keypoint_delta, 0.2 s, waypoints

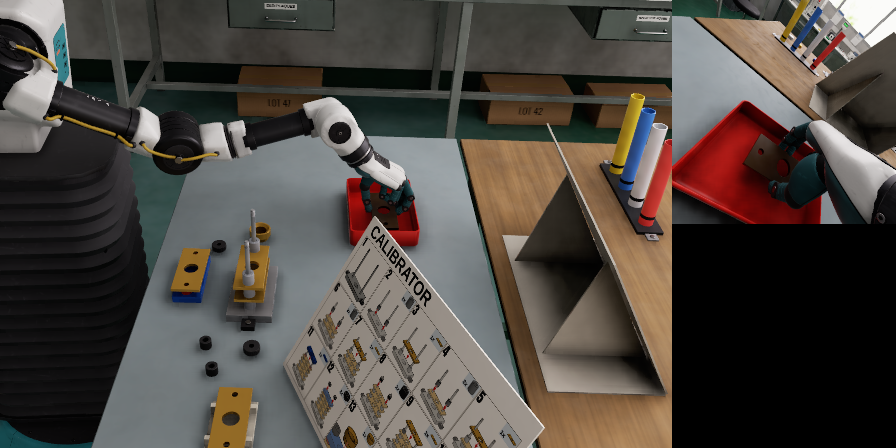R 123 843 1238, 0 100 0, 100 0 3, 45, tips 15 17 124, 23 77 125, 6 77 125, -10 42 56, -22 41 51. Base. Camera 1683, 2 58 81, 100 -3 0

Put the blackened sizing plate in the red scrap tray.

R497518502516500500488500500t504542486i498478495m499479493r500499500l501499501 B500500500
